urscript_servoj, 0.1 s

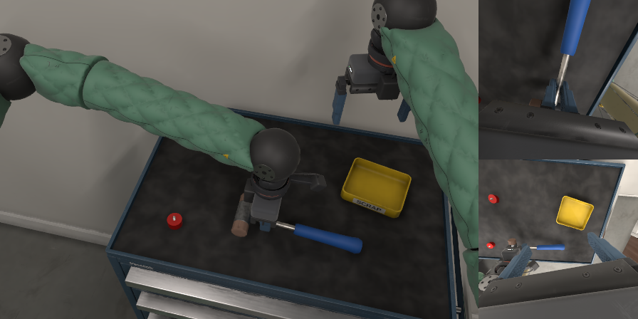R joints 90 53 -64 94 -88 116 -164, 795 -396 250, 0 0 -100, 42 -91 -1, 110. L joints 99 3 -96 96 -82 84 10, 637 -264 48, 0 1 -100, -99 -14 0, 10. Torso joints 639. Camera 177 -386 817, 59 23 -77, 36 -93 0
servoj([1.5753, 0.9318, -1.1141, 1.6406, -1.5388, 2.0247, -2.8606]) # right
rq_move(0) # right
servoj([1.7296, 0.0597, -1.6695, 1.6809, -1.4286, 1.4701, 0.1798]) # left
rq_move(231) # left
set_torso([0.639])

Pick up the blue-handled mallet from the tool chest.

servoj([1.5609, 0.9330, -1.1099, 1.6450, -1.5453, 2.0188, -2.8611]) # right
servoj([1.7189, 0.0650, -1.6688, 1.6890, -1.4455, 1.4560, 0.1850]) # left
rq_move(255) # left
set_torso([0.666])
